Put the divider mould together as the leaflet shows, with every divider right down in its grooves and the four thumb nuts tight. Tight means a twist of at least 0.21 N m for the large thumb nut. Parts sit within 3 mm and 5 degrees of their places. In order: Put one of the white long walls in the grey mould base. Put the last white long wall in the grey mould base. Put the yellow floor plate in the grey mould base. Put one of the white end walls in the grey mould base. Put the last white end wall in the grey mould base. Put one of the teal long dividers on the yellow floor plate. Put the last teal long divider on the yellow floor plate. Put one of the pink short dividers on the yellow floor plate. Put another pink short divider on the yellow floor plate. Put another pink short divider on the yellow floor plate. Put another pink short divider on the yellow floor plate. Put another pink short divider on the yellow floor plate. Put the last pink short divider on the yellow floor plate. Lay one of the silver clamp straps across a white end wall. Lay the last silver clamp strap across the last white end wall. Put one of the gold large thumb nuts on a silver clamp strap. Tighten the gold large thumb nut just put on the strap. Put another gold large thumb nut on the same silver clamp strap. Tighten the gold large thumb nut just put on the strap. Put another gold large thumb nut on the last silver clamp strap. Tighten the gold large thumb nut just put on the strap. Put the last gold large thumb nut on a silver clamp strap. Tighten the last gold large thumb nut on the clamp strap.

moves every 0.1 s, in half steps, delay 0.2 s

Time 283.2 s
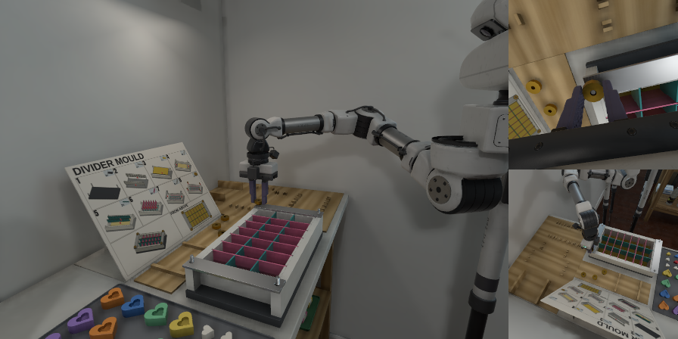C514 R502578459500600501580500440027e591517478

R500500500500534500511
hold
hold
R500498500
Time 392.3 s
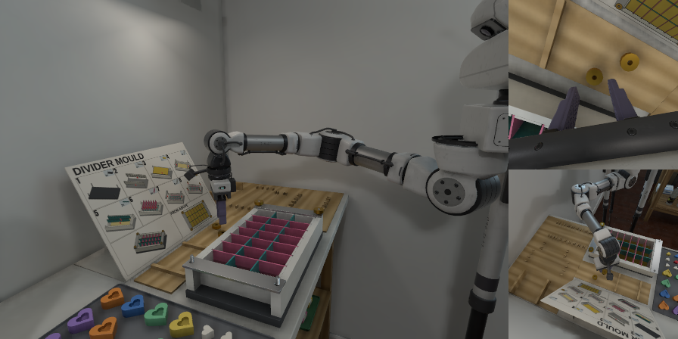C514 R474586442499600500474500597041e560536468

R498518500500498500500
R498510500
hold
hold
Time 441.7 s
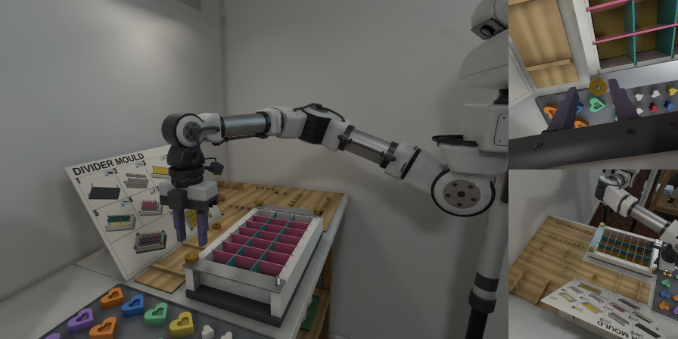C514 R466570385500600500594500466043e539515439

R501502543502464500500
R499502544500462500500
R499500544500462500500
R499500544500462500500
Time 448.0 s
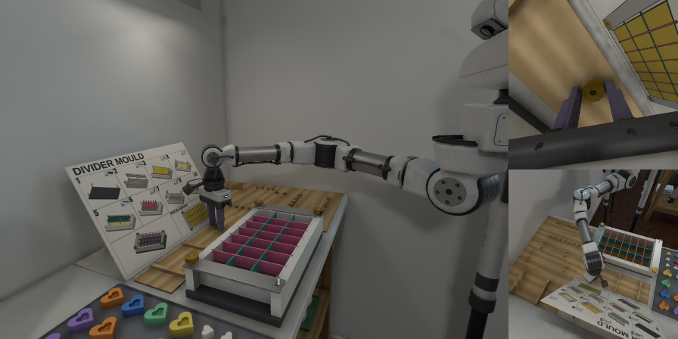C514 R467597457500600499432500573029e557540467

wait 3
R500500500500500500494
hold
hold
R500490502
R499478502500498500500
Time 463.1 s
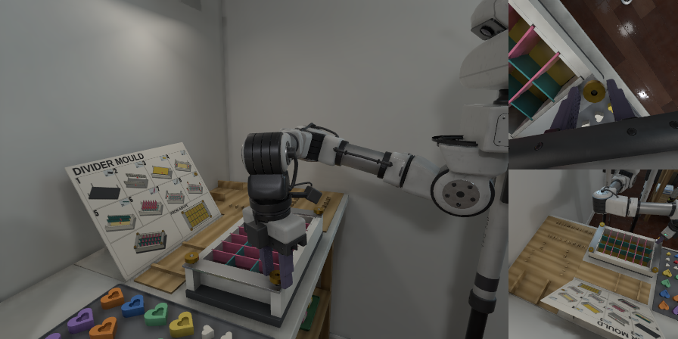C514 R509577361507600505565499424038e537529442

R500500500495478503500
R498502500495478505500
R498500500495478505500
R500500500495480503500
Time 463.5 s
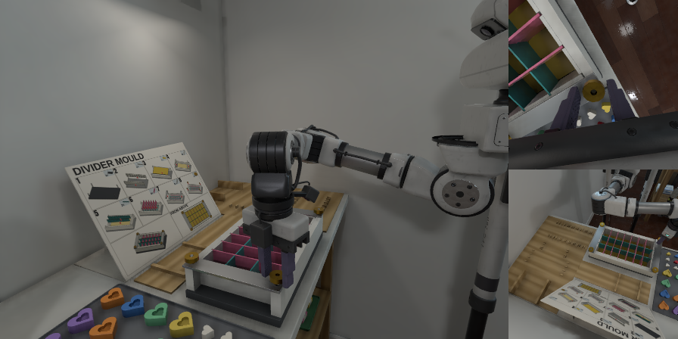C514 R509577361503600503576499435038e537530444

R500500500497484503500
R500502500499490502500
hold
hold
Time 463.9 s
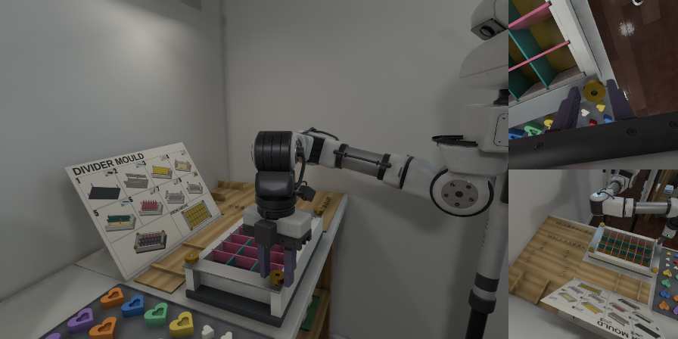C514 R509577361500600500584500445038e538532445

hold
R500500500500500500494
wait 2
R500500500500502500494
hold
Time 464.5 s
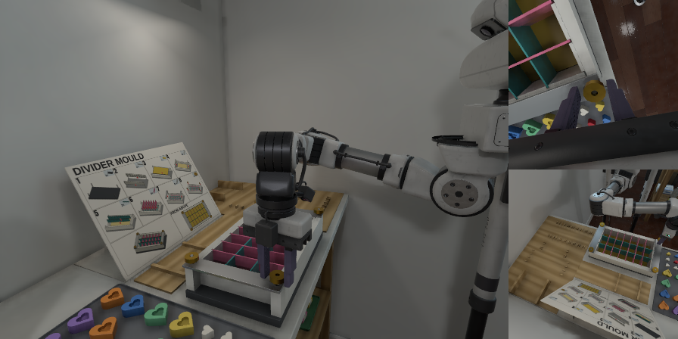C514 R509578361500600500584500446032e538532445

R496500501500500500494
hold
hold
hold
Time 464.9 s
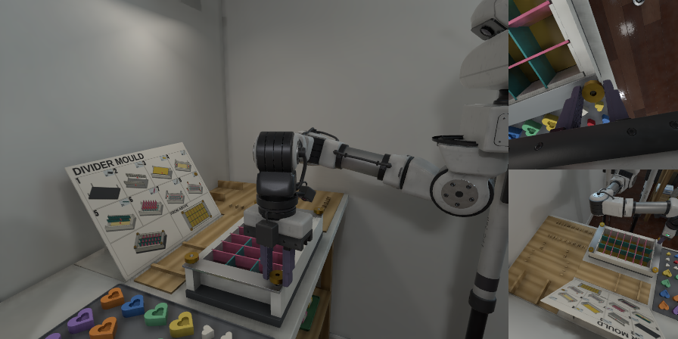C514 R509578360500600500584500446029e538532445

hold
R496500501500522500500
R498498500500546500500
R498498500500574500500
R498498500500592500500
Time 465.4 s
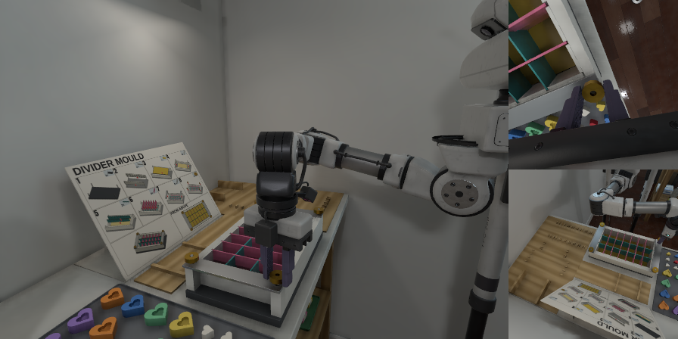C514 R509578360501600500575499434029e538531445

R498498500500604500500
R498498500500608500500
R498498500500610500500
R498498500500608500500
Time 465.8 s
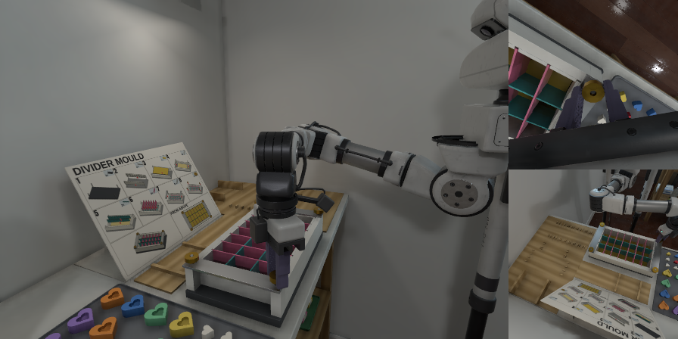C514 R509578360501600500516500401029e540526445

R498498500500608500500
R498498500500610500500
R498500500500610502500
R498500500500608502500e504488499
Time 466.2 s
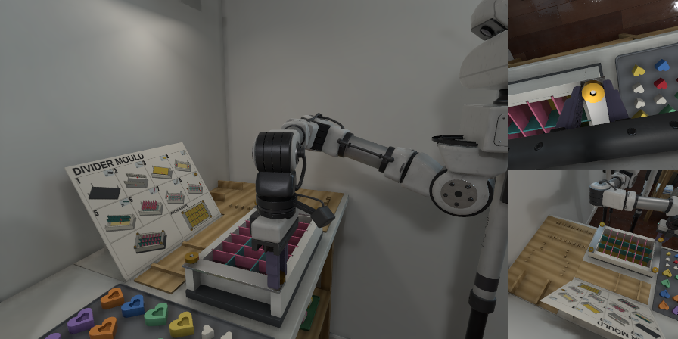C514 R509578360500600499442500418029e541520445

R498500500500608500500e500498500
R500500500500608500500e502496500
R500500500500608500500e498504500
R500500500500608500500
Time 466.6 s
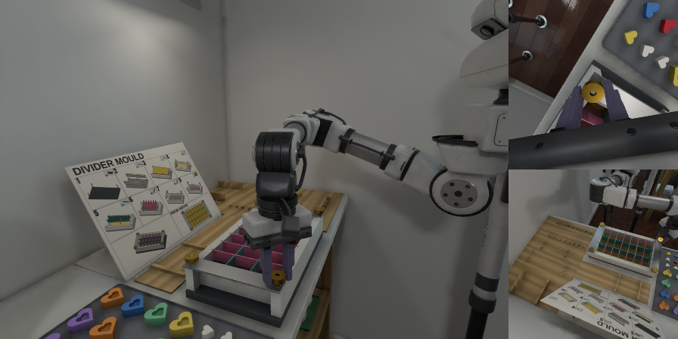C514 R509578360500600499402500481029e542518445

R500500500500608500500e500502500
R500500500500608500500e498506500
R500500500500608500500
R500502500500608500500e502494500
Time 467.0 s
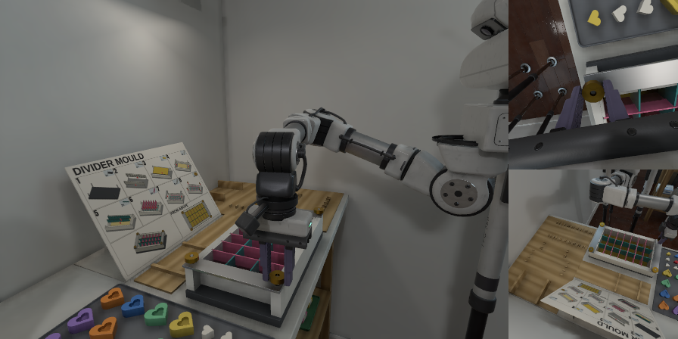C514 R509578360500600500416500555029e542518445

R500500500500608500500e500504500
R500500500500606500500
R500500500500606500500e498504500
R500500498500608500500e498504500
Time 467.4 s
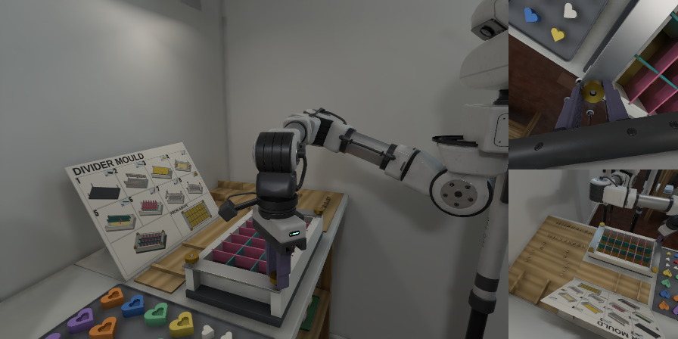C514 R509578360499600500478500597029e542517444

R500500498500608500500e500498498
R500498498500608500500e498504500
R500498498500608500500
R500498498500608500500e498502500
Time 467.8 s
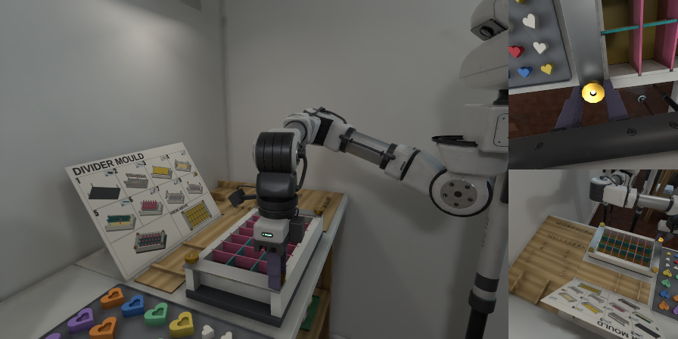C514 R509578361500600501552500586029e542518444

R500498498500606500500e498506500
R500498498498602500500
R498498500498584500500
R498498500500562500514
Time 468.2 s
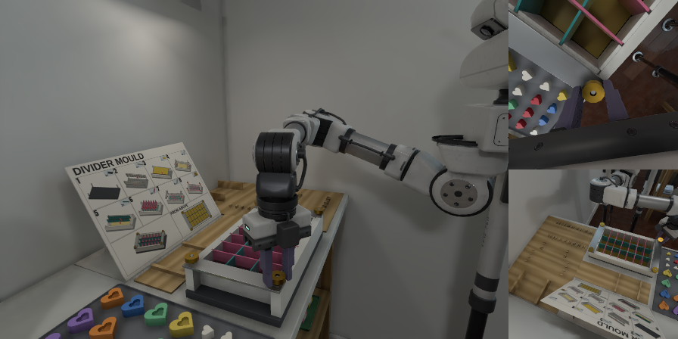C514 R509578361500600500596500527029e542517444

R498498500500534500509
hold
hold
hold
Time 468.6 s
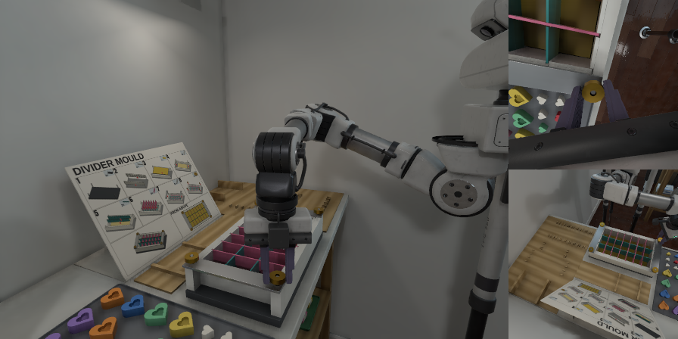C514 R509578361500600500600500498029e543514444

R500500500500500500500
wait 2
R500500500500478500500e495514503
R500502500500454500500
R500502500500428500500
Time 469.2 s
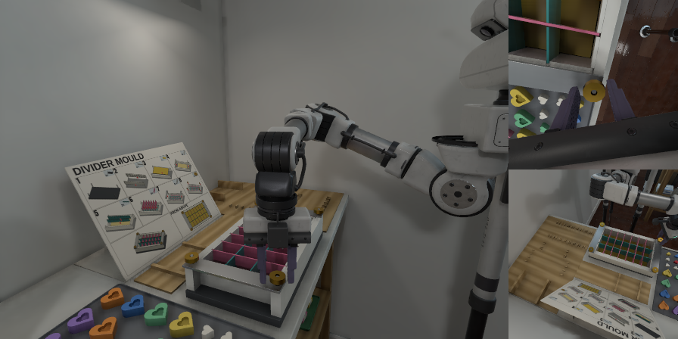C514 R509578361500600500600500499038e543515444

R500502500500408500500
R500500500500396502500
R500500500500392502500
R502500500500392500500e488536501
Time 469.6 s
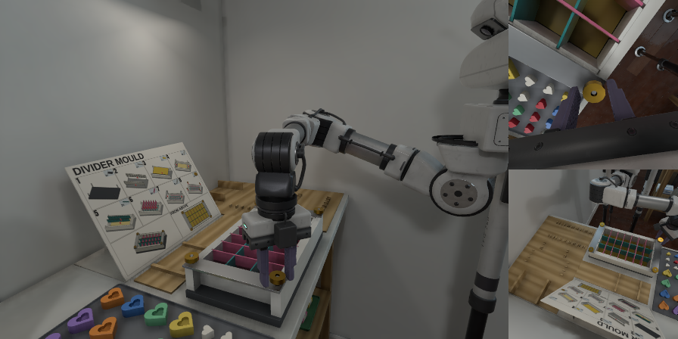C514 R509578361500600500586500552038e541520445

R502500500502392500500
R500500498500392500500
R500500498500392500500
R500500500500394500500
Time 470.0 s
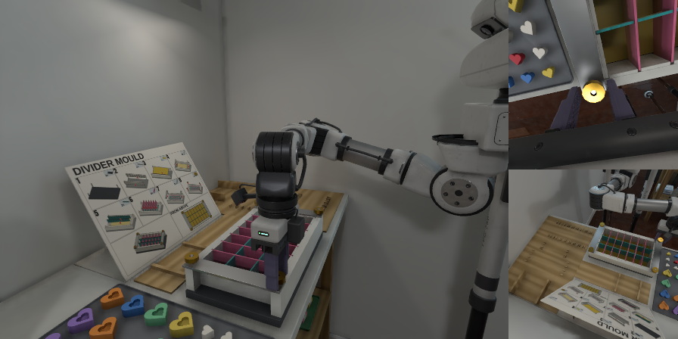C514 R509578360499600500525500597038e539527445

R500500500500392500500e494528500
R500500500500392502500
R500498500500392500500
R500498500500392500500e500502498
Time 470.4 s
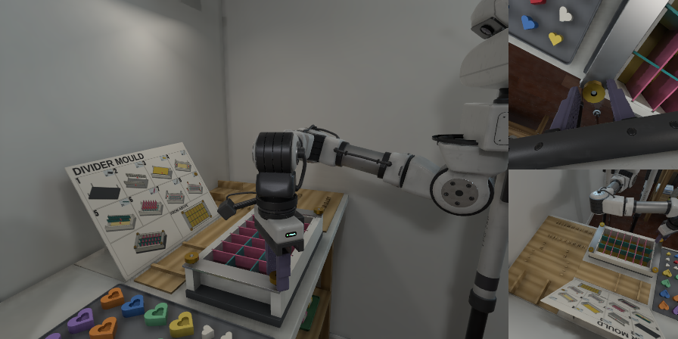C514 R508578360500600500451500587038e538532445

R500500500500392500500e502492500
R500502500500392500500
R502502500500392500500
R502502500500392500500e500500500
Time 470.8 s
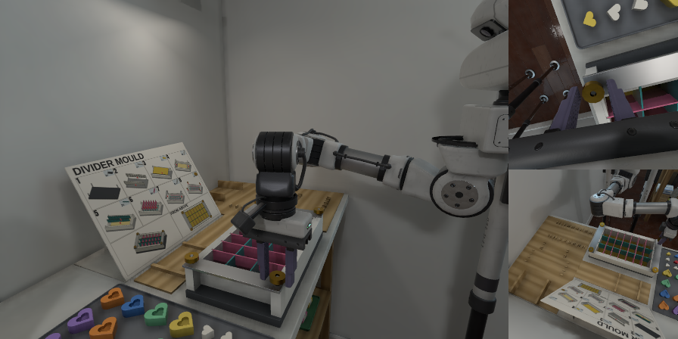C514 R509578360499600500404500528038e538533445

R500500500500392500500e502486501
R500498500500392500500
R500500500500394500500
R500500500500392500500e500500500
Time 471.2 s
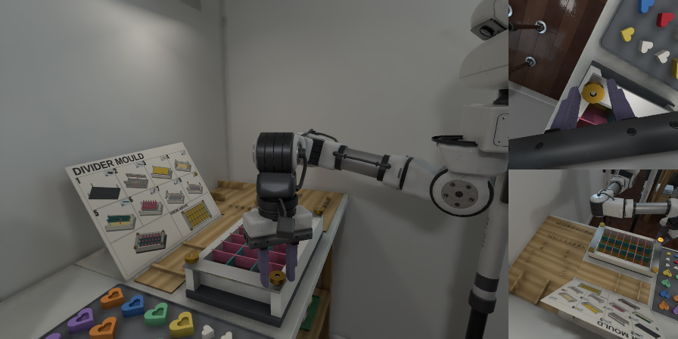C514 R509578360500600499416500445038e537533445

R500500500500392500500e504486501
R500498500500392502500
R500500502500392500500
R500500502500392500500e500500500
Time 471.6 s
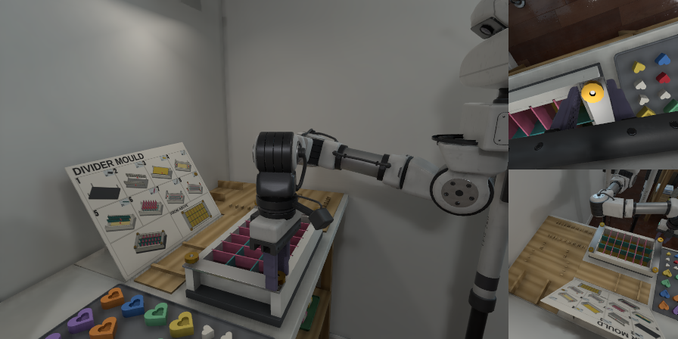C514 R509578360500600499469500405038e538533445

R500500500500392500500e502486501
R500498500500394500500
R500500502500398500500
R500500500500416500500
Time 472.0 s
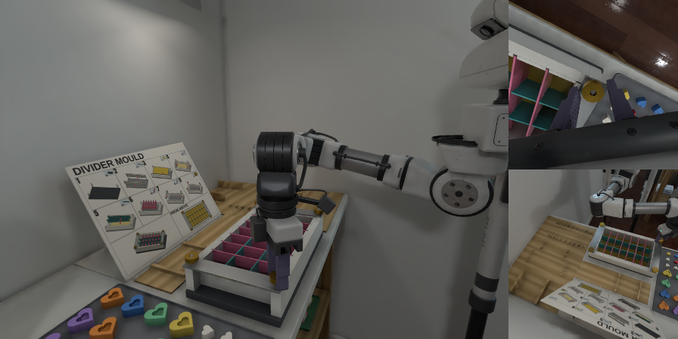C514 R509577360500600500544499410038e538533445

R500500500500438502500
R500500500500466502500
R500500500
hold
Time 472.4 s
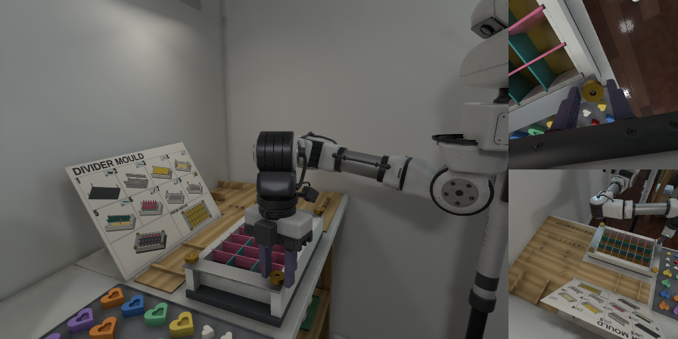C514 R509578361500600500584500445038e537535445

R500500500500500500494
R500500500
hold
hold
hold
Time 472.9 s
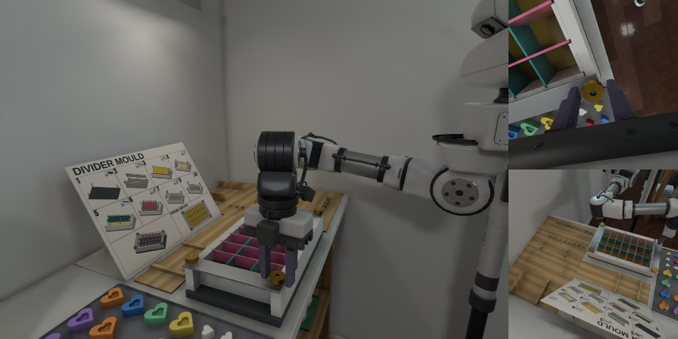C514 R509578361500600500585500447037e537535445

R500500500500500500494
hold
R500500500500500500494
hold
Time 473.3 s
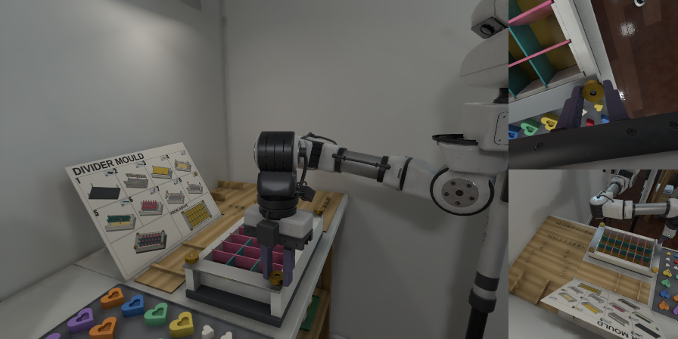C514 R509578361500600500585500447028e537535445

hold
R500500500500504500500
R500500500500522500500
R500500500500544500500
R500500500500572498500
R500500500500592498500
R500500500500604500500
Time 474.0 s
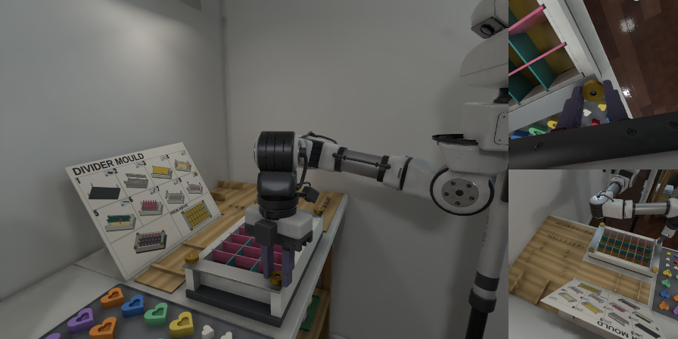C514 R509578360500600500572500431028e538534445

R500500498500608500500
R498500499500608500500
R498500499500608500500
R498500500500608500500
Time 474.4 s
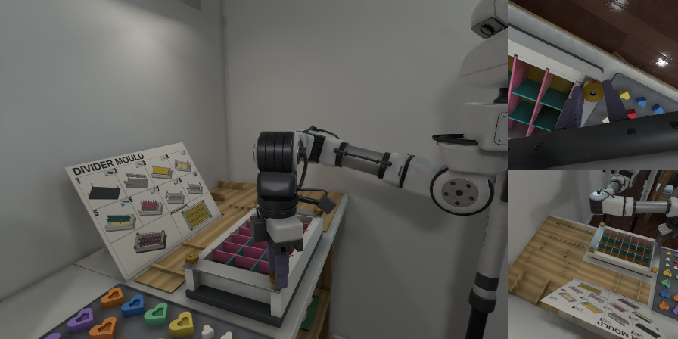C514 R509578360500600500506500400028e539528445

R498500500500608500500
R498500500500608500500
R498500500500610500500
R498502500500610500500
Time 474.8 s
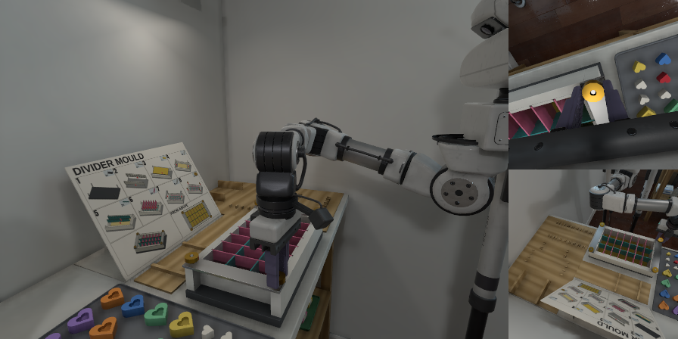C514 R509578360500600500428500430028e540523445

R498502500500608502500
R500502498500608502500e504492499
R500500498500608500500e502500500
R500500500500608500500e502498500
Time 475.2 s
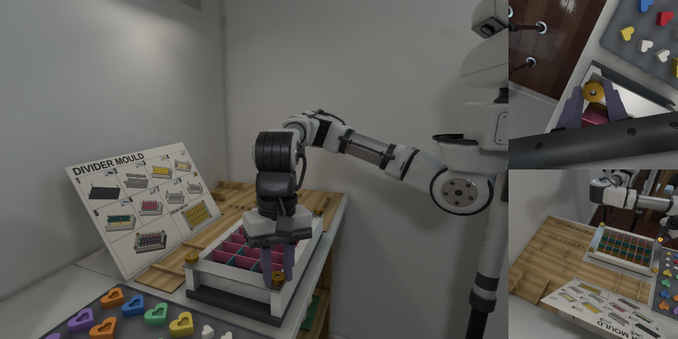C514 R509578360500600500400500491028e542518444

R500500500500608500500e499506502
R500500500500608500500
R500500500500608500500e504490499
R500500500500608500500e500502502
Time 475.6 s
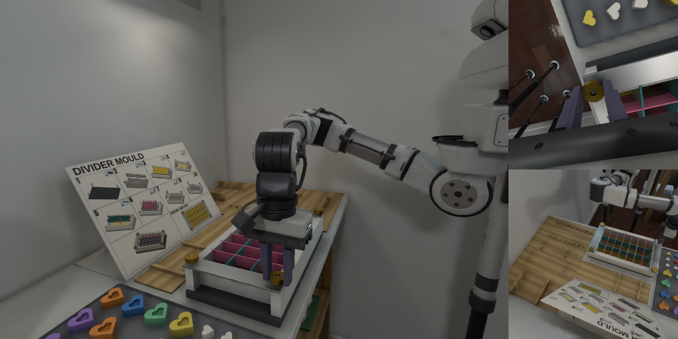C514 R509578360500600500428500570028e542518444

R500500500500608500500
R500500500500608500500e498502500
R500500500500608500500e499508502
R500500500500608500500
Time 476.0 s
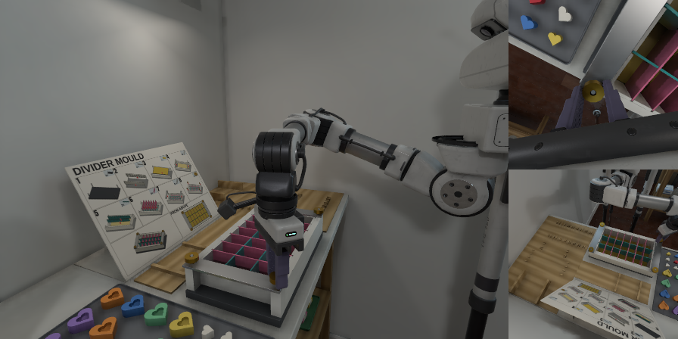C514 R509578360499600500497500600028e542517444

R500500500500610500500e498504500
R500502500500610500500e499504502
R500500500500608500500e500498500
R502500500500606500500e498504500
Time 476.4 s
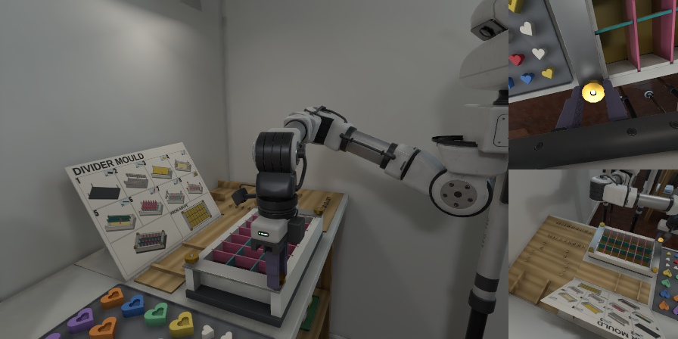C514 R509578361500600501561500579028e542518445

R501500498500602500500
R500500498500586500500e503490497
R500500498500562500514
R500500498500534500510
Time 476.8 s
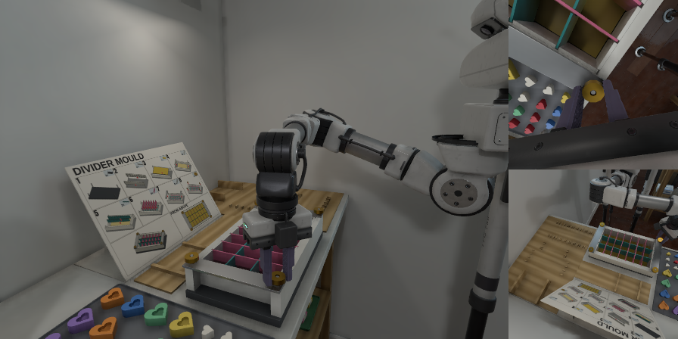C514 R509578361500600501598500518028e542516444

hold
hold
hold
hold
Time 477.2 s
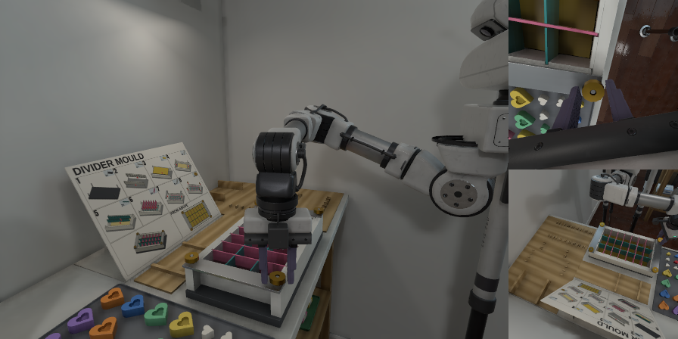C514 R509578360500600501600500497042e543515444

hold
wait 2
R500500502500480500500
R500500502500456500500
R500502502500428500500
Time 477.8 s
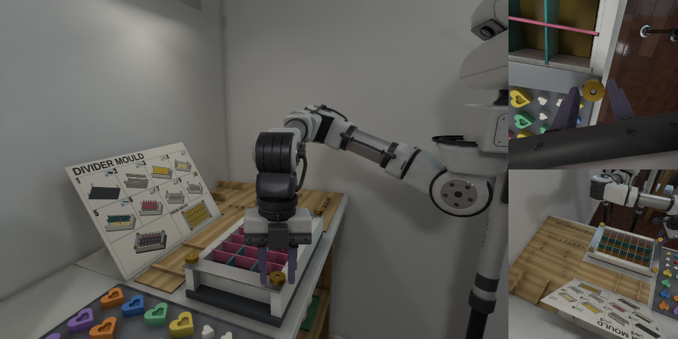C514 R509578360500600501600500498038e543516444

R500502500500406500500
R500500498500396500500
R500498498500392500500
R500500500500392500500e488536503
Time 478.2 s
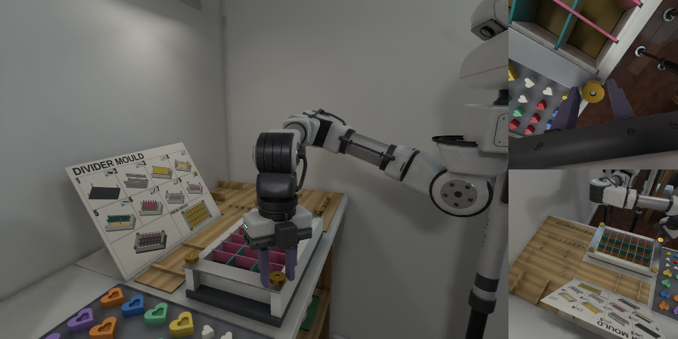C514 R509578361500600501586500551038e541521445

R500500502500392500500
R500500502500392500500
R500500500500392500500
R500500500500392500500
